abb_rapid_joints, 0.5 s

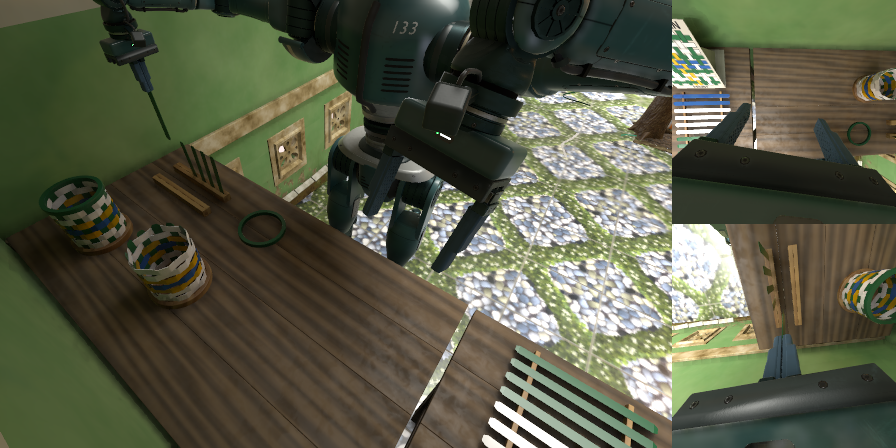R joints 104 97 -93 97 -90 101 -95, 325 -560 344, 0 0 -100, 100 8 0, 0. L joints 128 59 -106 106 -80 81 32, 487 268 476, 38 -10 -92, -25 -97 0, 90. Torso joints 507. Base. Camera 718 337 732, -56 -39 -74, -59 81 2
T_ROB_R: MoveAbsJ [104.0,97.5,-93.1,97.3,-90.4,100.9,-94.9], vmax, fine, tool0;
T_ROB_R: g_MoveTo 0.1;
T_ROB_L: MoveAbsJ [127.6,59.5,-106.2,106.0,-79.6,81.1,31.5], vmax, fine, tool0;
T_ROB_L: g_MoveTo 89.6;
Set_torso [506.6];
Set_base [0.0,0.0,0.0];

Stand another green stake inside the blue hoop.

T_ROB_R: MoveAbsJ [99.9,79.2,-92.6,97.0,-87.4,97.1,-85.4], vmax, fine, tool0;
T_ROB_R: g_MoveTo 0.0;
